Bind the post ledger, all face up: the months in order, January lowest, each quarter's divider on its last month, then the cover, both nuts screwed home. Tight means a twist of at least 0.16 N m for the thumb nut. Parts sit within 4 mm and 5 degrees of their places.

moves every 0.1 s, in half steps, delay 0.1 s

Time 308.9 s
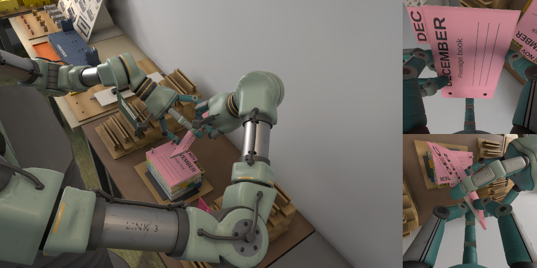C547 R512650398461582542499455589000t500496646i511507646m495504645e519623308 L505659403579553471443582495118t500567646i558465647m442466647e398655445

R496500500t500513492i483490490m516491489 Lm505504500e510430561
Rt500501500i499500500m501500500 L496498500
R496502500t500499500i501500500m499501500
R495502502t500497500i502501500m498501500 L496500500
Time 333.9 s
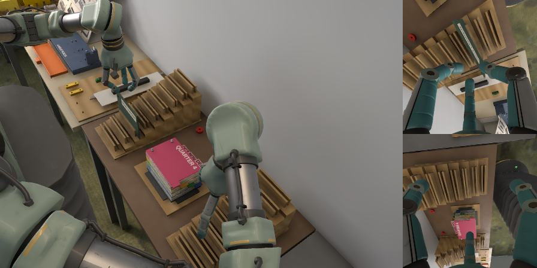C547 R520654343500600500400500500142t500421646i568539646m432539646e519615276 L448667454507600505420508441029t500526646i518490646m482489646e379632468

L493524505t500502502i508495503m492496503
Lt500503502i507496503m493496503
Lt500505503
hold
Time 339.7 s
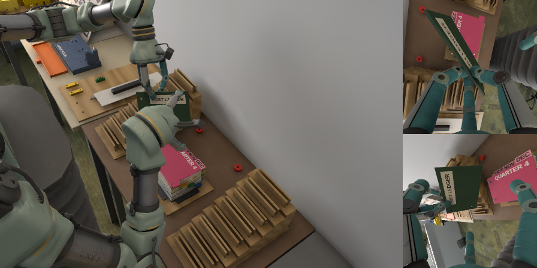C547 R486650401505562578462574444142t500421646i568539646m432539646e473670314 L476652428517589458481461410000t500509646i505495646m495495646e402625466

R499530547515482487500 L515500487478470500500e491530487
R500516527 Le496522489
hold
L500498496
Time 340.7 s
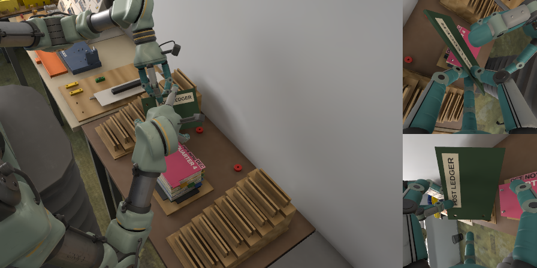C547 R485656411500554584474581448142t500421646i568539646m432539646e464674316 L480652426526582449500447415000t500509646i505495646m495495646e400631464

hold
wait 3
R498504508
R497510519500502500500e483502521
R496518531499502502500e476502530
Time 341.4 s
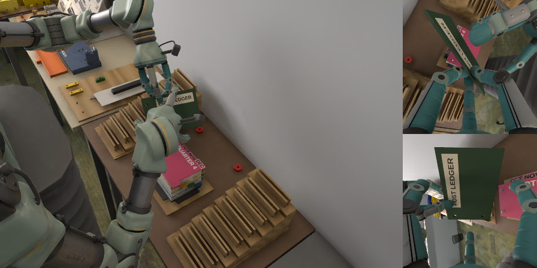C547 R486656410501554584474581448142t500421646i568539646m432539646e464674316 L480652426526582449500447415000t500509646i505495646m495495646e400631464

R497522538
R496520536
R497516528
R499508515 L499496497
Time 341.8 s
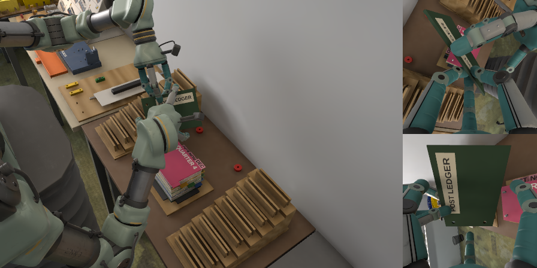C547 R485659416501554584473581448142t500421646i568539646m432539646e460674320 L480652426526582449500447415000t500509646i505495646m495495646e400631464

hold
R500500500
hold
hold
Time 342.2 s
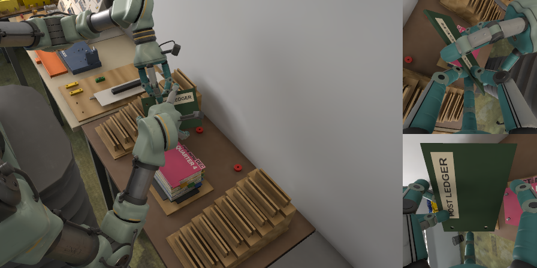C547 R485661418501554584473581448142t500421646i568539646m432539646e459674321 L480652426526582449500447415000t500509646i505495646m495495646e400631464

Rt500503500i497498500m504498500
Rt500504500i493496501
Rm504498500
Rt500504500i493496501m504498500
Rt500505500i494496500
Rt500505500i494496500
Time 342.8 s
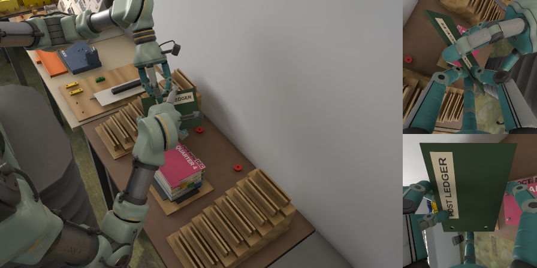C547 R485661418501554584473581448128t500426646i560535647m438536646e459674321 L480652426526582449500447415000t500509646i505495646m495495646e400631464

Rt500506500i494496500
Rt500508501i491494501
Rt500511502i490493501
Rt500514502
Rt500516502m500499501
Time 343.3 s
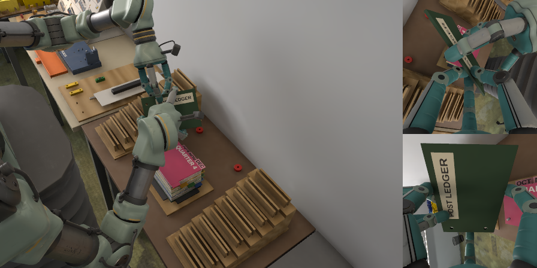C547 R485661418501554584473581448123t500430646i557536647m438536646e459674321 L479652426526582449500447415000t500509646i505495646m495495646e400631464

Rt500517502m501498501
hold
hold
R499498497e517498493
Re549490473
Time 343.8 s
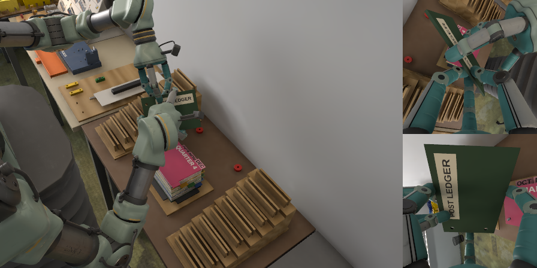C547 R485661418501554584473581448123t500432647i557538646m437536647e459674321 L479652426526582449500447415000t500509646i505495646m495495646e399631464

Re580480455
R499498497e604470444
Re611460443
Re611452448
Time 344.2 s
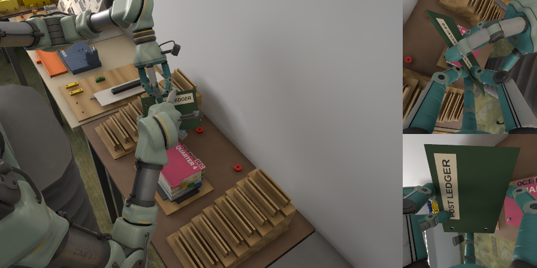C547 R485661418501554584473581448123t500433647i557538646m437536647e468672316 L479652426526582449500447415000t500509646i505495646m495495646e400631464

Re608446453
Re605440460
Re601434468
Re596430474
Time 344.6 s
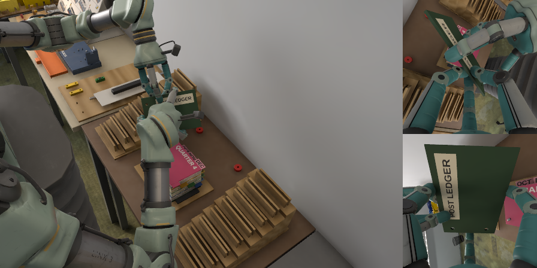C547 R485661418501554584473581448123t500433647i557538646m437536647e484665308 L480652425526582449500447415000t500509646i505495646m495495646e399631464

Re583434481 Lt500485491i483511487m517511487
R498500495e561446486 L499498497t500499499i498501499m502501499
Re538464490 Lt500501500i501499500m499499500
R498502495 L500500496t500502500i502499500m498499500
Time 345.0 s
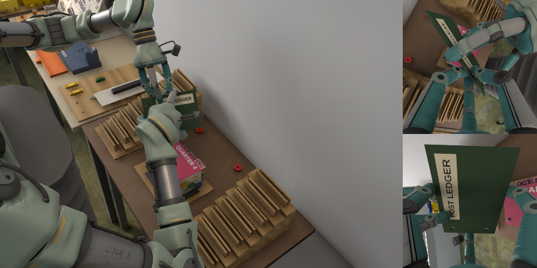C547 R485661418501554584473581448123t500433647i557538646m437536647e497655305 L480652425526582449500447415002t500510647i506494646m494494647e399631464

Lt500503499i503499499m498499499
R500502496 L498500495t500506499i506498499m494497499
R502504492500502500500 Lt500511500i513495500m488495500
R503512486497504501500 L497500496t500508500i513495500m488496500
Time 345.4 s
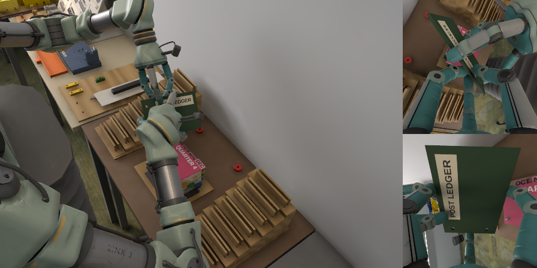C547 R486662418501554584473581448123t500434648i557539646m437536647e499653304 L480653425526582449500447415011t500515646i510492646m490492646e400631464

R506518479493512505500 L497494501i507497501m493498501
R509524469483522512500 L495484506t500501500
R513528464472536520500 L488472516502502501500
R515528461462548528500 L474464530506504501500i499501500
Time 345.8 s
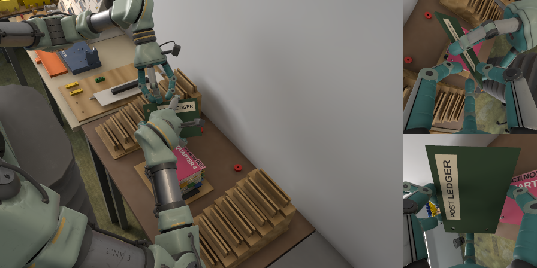C547 R486664415503557582469579447123t500434648i557539646m437537647e498654302 L480652425526582449500447415029t500522646i520488646m481489647e399631464

R517528461454556531500 L455466540513512502500
R517526461450560533500 L434474552521522504500
R518526460448562532500 L417488559529532505500e459456533
R518528460447564534500 L406498563537540507500e454460531
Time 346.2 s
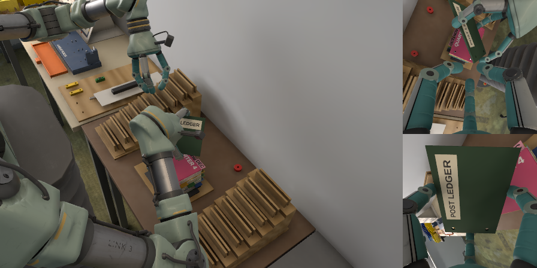C547 R489670409513574566443560444123t500434648i557539646m437537647e498653308 L475648431524584452496451413028t500522646i519489646m481489647e396625468

R520528459447564534500 L406508558541544507500
R520528459447564534500 L414510551544546506500
R521530461450562533500 L424514540544548506500
R520536463450560533500 L437516529544548506500
